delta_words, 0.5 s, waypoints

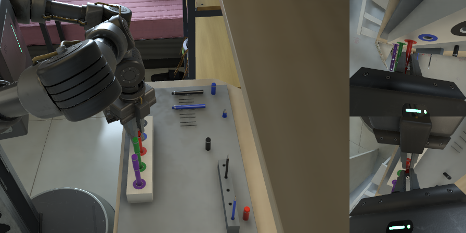R -128 706 681, 0 100 0, 70 0 71, 11. L -133 748 691, 39 49 -78, 89 0 45, 12. Base. Camera 1742, -3 70 72, 100 4 0

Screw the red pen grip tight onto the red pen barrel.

R right 0 cw 71 close 11 L right 0 tipaway 0 close 11 B500500500
